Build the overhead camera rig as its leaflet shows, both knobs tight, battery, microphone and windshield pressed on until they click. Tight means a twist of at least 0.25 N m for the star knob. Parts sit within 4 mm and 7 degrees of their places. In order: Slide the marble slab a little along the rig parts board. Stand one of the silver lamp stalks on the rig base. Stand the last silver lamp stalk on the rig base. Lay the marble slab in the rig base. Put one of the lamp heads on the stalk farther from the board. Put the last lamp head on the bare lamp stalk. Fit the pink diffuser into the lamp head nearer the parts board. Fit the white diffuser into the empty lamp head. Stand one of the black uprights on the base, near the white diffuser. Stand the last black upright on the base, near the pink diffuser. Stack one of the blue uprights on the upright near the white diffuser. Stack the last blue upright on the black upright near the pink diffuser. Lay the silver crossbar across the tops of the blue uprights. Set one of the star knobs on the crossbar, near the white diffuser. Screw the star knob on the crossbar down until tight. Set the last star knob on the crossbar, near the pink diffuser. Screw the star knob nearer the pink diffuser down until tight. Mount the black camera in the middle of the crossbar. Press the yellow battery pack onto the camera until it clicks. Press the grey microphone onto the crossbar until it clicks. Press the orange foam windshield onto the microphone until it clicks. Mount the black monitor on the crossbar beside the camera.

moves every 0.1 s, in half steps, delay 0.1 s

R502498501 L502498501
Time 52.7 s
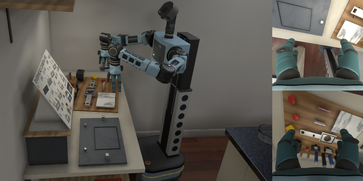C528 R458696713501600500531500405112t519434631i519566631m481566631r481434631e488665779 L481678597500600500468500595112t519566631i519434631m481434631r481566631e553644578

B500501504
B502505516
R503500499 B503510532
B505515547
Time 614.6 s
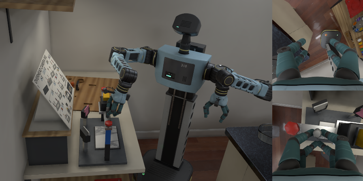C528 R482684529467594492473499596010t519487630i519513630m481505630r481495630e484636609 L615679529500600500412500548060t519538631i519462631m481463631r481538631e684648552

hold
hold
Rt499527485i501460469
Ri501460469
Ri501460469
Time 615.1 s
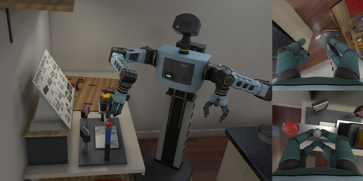C528 R482685529467594491473500596010t519487630i519513630m481505630r481495630e484636609 L615679529500600500412500548060t519538631i519462631m481463631r481538631e684648552

R499500502i501460469
R501502503i501460469
R499504504i501460469
R499504504i501460469
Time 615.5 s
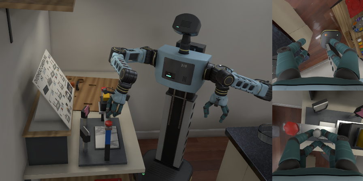C528 R482685529467594491473500596010t518487630i519513630m481505630r481495630e484636609 L615679529500600500412500548060t519538631i519462631m481463631r481538631e684648552

R498506503i501460469
Ri501460469
R498506503i501460469
Ri501460469
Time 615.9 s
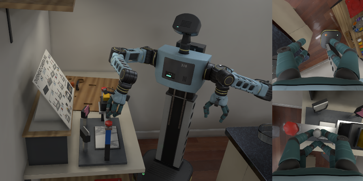C528 R482685529467594491473500596010t518487630i519513630m481505630r481495630e484636609 L615679529500600500412500548060t519538631i519462631m481463631r481538631e684648552

Ri501460469
Ri501460469
Ri501460469
hold
R499506504
hold
R499508504
R499510504
R499512504
hold
R498514503
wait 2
R498516503
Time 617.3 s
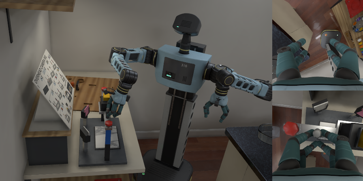C528 R482686529466594491473500596010t518487630i519513630m481505630r481495630e484637609 L615679529500600500412500548060t519538631i519462631m481463631r481538631e684648552

Ri501460469
R498518503i501460469
Ri501460469
Rt500528483i500461471
hold
R498518503
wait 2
R498514503
R498512503
R498508503
R498506503
R498502503
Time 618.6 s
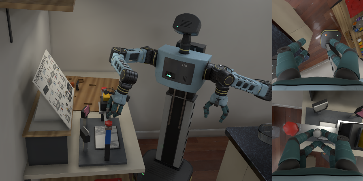C528 R482686529466594491473500596010t519487629i519513630m481505630r481495630e484637609 L615679529500600500412500548060t519538631i519462631m481463631r481538631e684648551

R498500503
hold
hold
R499500504
R499498504
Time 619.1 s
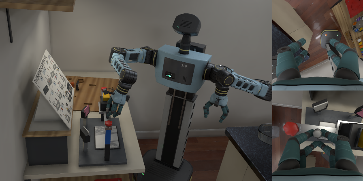C528 R482686529467594491473500596010t519487629i519513630m481505630r481495630e484636609 L615679529500600500412500548060t519538631i519462631m481463631r481538631e684648552

R499496504
R499494504
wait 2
R499494504
R501492503
hold
R502490504
hold
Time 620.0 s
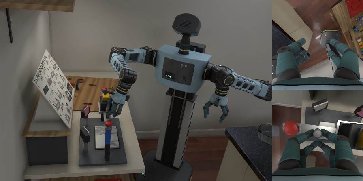C528 R482685529468594492474499596010t518487629i519513630m481505630r481495630e484636609 L615679529500600500412500548060t519538631i519462631m481463631r481538631e684648552

hold
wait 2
R501496503
hold
R502498504
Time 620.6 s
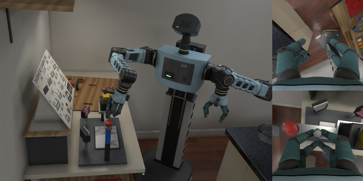C528 R482685529468594492474499596010t518487629i519513630m481505630r481495630e484636609 L615679529500600500412500548060t519538631i519462631m481463631r481538631e684648552

R502500504
R501500506
R501500506
hold
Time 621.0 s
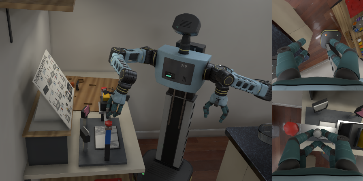C528 R482685529468594492474500596010t518487629i519513630m481505630r481495630e484636609 L615679529500600500412500548060t519538631i519462631m481463631r481538631e684648552

R499500504
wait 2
Rt500515493i500477488m500478486r500522486
Rt500501500i500501500m500499500r500499500
Rt500498500i500502500m500502500r500498500
Rt500496500i500504500m500504500r500496500
Rt500490500i500510500m500515500r500486500
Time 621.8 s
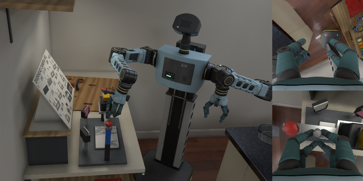C528 R482685529467594491473500596014t518485630i519515630m481506631r481493630e484636609 L615679529500600500412500548060t519538631i519462631m481463631r481538631e684648552

Rt500488501i500511501m500516501r500485501
Rt500491501i500506501r500487501
Rt500499501m500508500r500492500
Rr500496500
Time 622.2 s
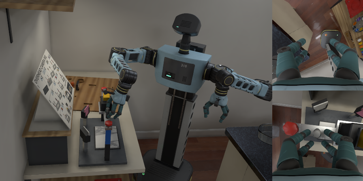C528 R482686529467594491474500596034t518474630i519524631m481520631r481480631e484636609 L615679529500600500412500548060t519538631i519462631m481463631r481538631e684648552

hold
hold
hold
R502486504
R507472504
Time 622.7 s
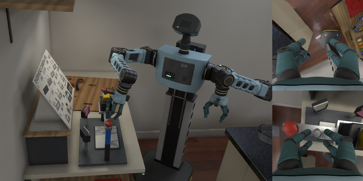C528 R482686529467594491474500596032t518476631i519524631m481524631r481476631e484636609 L615679529500600500412500548060t519538631i519462631m481463631r481538631e684648552

R521456509
R538448515
R557446530499502502500
R564450549e492466519
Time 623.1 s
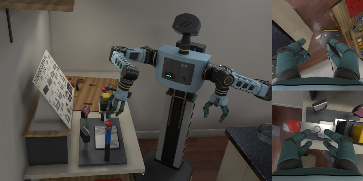C528 R484681529467594491474500596032t518476631i519524631m481524631r481476631e485634609 L615679529500600500412500548060t519538631i519462631m481463631r481538631e684648552

R553464575
R535476600500504500500
R518488615501506498500
R505494620
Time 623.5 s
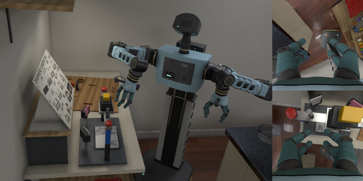C528 R494673540466594490474501597032t518476631i519524631m481524631r481476631e481629615 L615679529500600500412500548060t519538631i519462631m481463631r481538631e684648552

R495498621502506497500
R489500619503506499500
R477500616503508499500
R465500613503508499500
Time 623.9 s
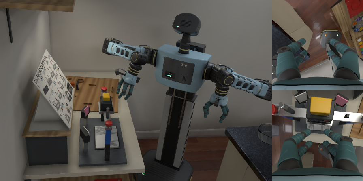C528 R494672560466594491477502597032t518476631i519524631m481524631r481476631e472629629 L615679529500600500412500548060t519538631i519462631m481463631r481538631e684648552

R450500606504508498500
R439502601504508498500
R431502598503508499500
R428502596503508499500
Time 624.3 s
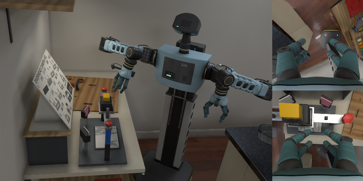C528 R486672577466594492481501598032t518476631i519524631m481524631r481476631e466632646 L615679529500600500412500548060t519538631i519462631m481463631r481538631e684648552

R427504598503508499500
R428506599503508499500t500498500i500502500m500502500r500498500
R433510599502508501500
R434514600502508501500t500497500i500504500m500503500r500496500
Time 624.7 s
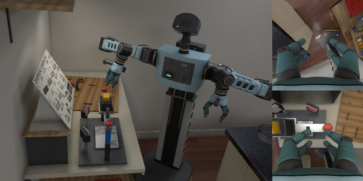C528 R474673593466594494485501599032t518476631i519524631m481524631r481476631e464638665 L615679529500600500412500548060t519538631i519462631m481463631r481538631e684648552

R437518600502508501500
R439520601503508499500t500497500i500504500m500504500r500496500
R439520601502508501500m500503500
R439520601502508501500t500496500i500503500m500504500r500497500e552548589
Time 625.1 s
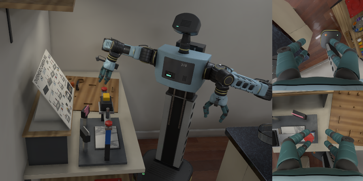C528 R463675609466594495489501599039t518473631i519528631m481527631r481472631e468646684 L615679529500600500412500548060t519538631i519462631m481463631r481538631e684648552

R439522601502508501500
R442524600500508500500t500497500i500503500m500503500r500497500
R442526600500508500500t500498500
R442526600502510501500t500497500i500504500m500503500r500496500
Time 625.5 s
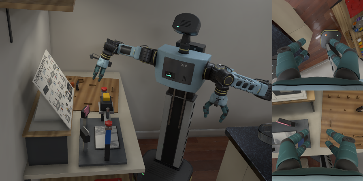C528 R452679626466594497494501600045t518469631i519530631m481531631r481470631e477654699 L615679529500600500412500548060t519538631i519462631m481463631r481538631e684648552

R442528600502510501500i500503500m500503500
R443528599502508501500
R443530599502510501500
R443532599502510501500
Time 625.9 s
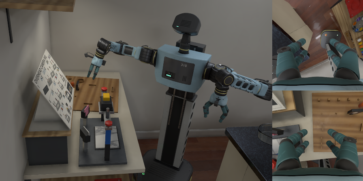C528 R442684642466594499499501600051t518466631i519534631m481533631r481466631e488658709 L615679529500600500412500548060t519538631i519462631m481463631r481538631e684648551

R443534599502512501500
R443536599502512501500e541512525
R443538599502512501500
R443540599502512501500
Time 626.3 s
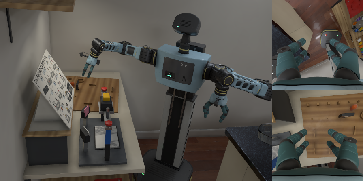C528 R433689656466594501504501600051t518466631i519534631m481534631r481466631e496659714 L614679529500600500412500548060t519538631i519462631m481463631r481538631e684648551

R443540599501512503500e524508511
R445540598501512503500
R447540596501512503500
R447542596502512501500e504506501
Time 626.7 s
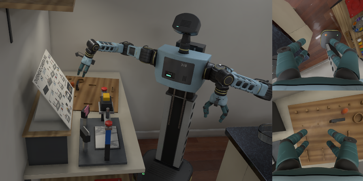C528 R421696674467594503512501599051t518466631i519534631m481534631r481466631e500661716 L614679529500600500412500548060t519538631i519462631m481463631r481538631e684648551

R445542595502512501500
R443542594502512501500
R445542595501512503500e486504493
R444542597501512503500
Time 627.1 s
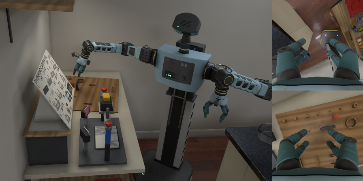C528 R412704689467594506518500598051t518466631i519534631m481534631r481466631e499661716 L614679529500600500412500548060t519538631i519462631m481463631r481538631e684648552

R445540595501512503500
R445542595502512501500
R447548589502510501500e461504472
R449556581503510502500
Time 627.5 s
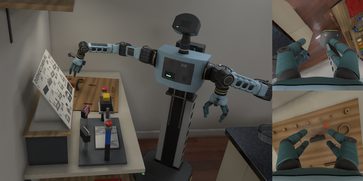C528 R402711705468594507525501597051t518466631i519534631m481534631r481466631e495661714 L614679529500600500412500548060t519538631i519462631m481463631r481538631e684648551

R459562559
R468562539
R479554522
R484540513
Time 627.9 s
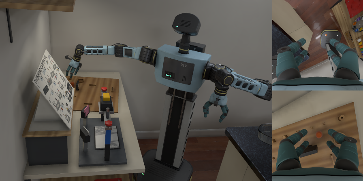C528 R394721716468594509529500596051t518466631i519534631m481534631r481466631e488662708 L614679529500600500412500548060t519538631i519462631m481463631r481538631e684648551

R493522507
R498508503
hold
hold
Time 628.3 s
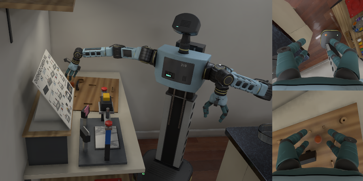C528 R392727717468594510529500596051t518466631i519534631m481534631r481466631e485663705 L614679529500600500412500548060t519538631i519462631m481463631r481538631e684648551

hold
R502498501
R502500501
R502508501
R502518501
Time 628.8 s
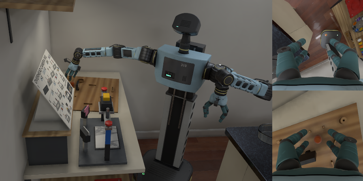C528 R392727718467594510529500596051t518466631i519534631m481534631r481466631e485663705 L614679529500600500412500548060t519538631i519462631m481463631r481538631e684648551

R502530501499500502500
R503538499
R502538501
R502534501t500501500i500499500m500499500r500501500e495518490
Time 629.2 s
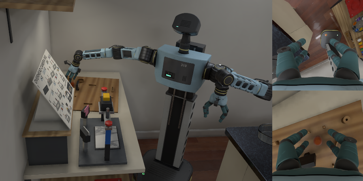C528 R392732718467594510529500596051t518466631i519534631m481534631r481466631e484664704 L614679529500600500412500548060t519538631i519462631m481463631r481538631e684648551

R502528501t500505499i500492499m500492499r500508499
R503526499t500503500i500497500m500497500r500503500
R503524499t500508499i500488498m500488498r500512498
R503522499t500500501i500501501m500501501r500499501
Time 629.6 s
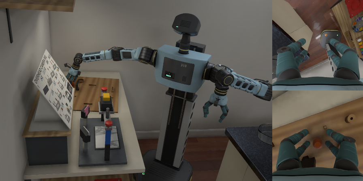C528 R391738718467594510529500596044t518470631i519530631m481530630r481470631e483667702 L614679529500600500412500548060t519538631i519462631m481463631r481538631e684648551

hold
Ri500505501m500505501r500495501
Rt500498500
hold
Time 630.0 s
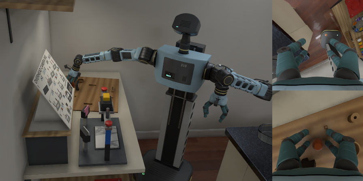C528 R392740718467594510529500596045t518469631i519530631m481531631r481469631e483668701 L614679529500600500412500548060t519538631i519462631m481463631r481538631e684648551

hold
hold
hold
hold
R506498499
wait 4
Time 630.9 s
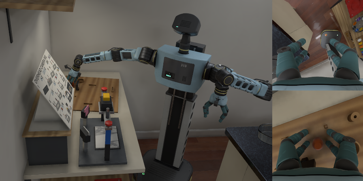C528 R392740717467594510529500596046t518469631i519531631m481531631r481469631e483668702 L614679529500600500412500548060t519538631i519462631m481463631r481538631e683648551

R500498500t500503499i500496499m500496499r500504499
Rt500510498i500485497m500485497r500515497
Rt500505500i500495500m500495500r500505500
Rt500504501i500496501m500496501r500504501
Rt500503501i500498501m500498501r500502501
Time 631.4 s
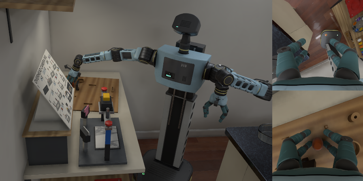C528 R392740717467594510529500596031t518475630i519523630m481523630r481477630e483668702 L614679529500600500412500548060t519538631i519462631m481463631r481538631e683648551

Ri500496501r500504501
R502498501t500505500i500495500m500495500r500505500
Rt500505500i500495500m500501500r500499500
Rt500505500i500495500m500501500r500499500
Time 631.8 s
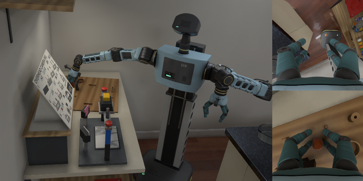C528 R392740717467594510529500596024t518479631i519520631m481522631r481479632e483668702 L614679529500600500412500548060t519538631i519462631m481463631r481538631e684648551

Rt500505500i500495500
Rt500505500i500495500
Rt500505500i500495500
Rt500505500i500495500
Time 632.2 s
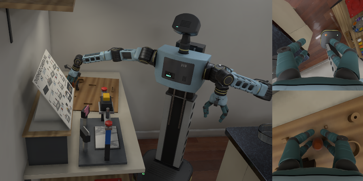C528 R392740717467594510529500596014t518485631i519515631m481523631r481477631e483668702 L614679529500600500412500548060t519538631i519462631m481463631r481538631e684648551

Rt500505500i500495500
Rt500505500i500495500
Rt500505500i500495500
Rt500505500i500495500
